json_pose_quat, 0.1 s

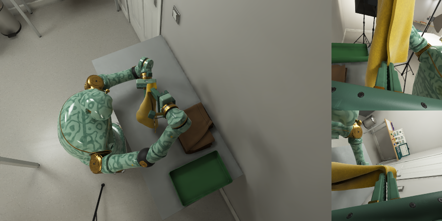R 463 -12 1365, -34 86 -38, 0 40 92, 5. L 437 45 1127, -13 -96 -26, -99 14 -2, 3. Base. Camera 391 -391 2224, 12 31 -94, 98 -19 6
{"right": {"position": [0.463, -0.012, 1.365], "rotation": [0.146, 0.094, -0.824, -0.540], "gripper": 0.005}, "left": {"position": [0.437, 0.045, 1.127], "rotation": [0.456, 0.516, -0.602, 0.405], "gripper": 0.003}, "base": [0.000, 0.000, 0.000]}

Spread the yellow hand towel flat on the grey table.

{"right": {"position": [0.464, -0.011, 1.365], "rotation": [0.129, 0.068, -0.826, -0.544], "gripper": 0.004}, "left": {"position": [0.436, 0.055, 1.128], "rotation": [0.426, 0.529, -0.603, 0.417], "gripper": 0.001}}
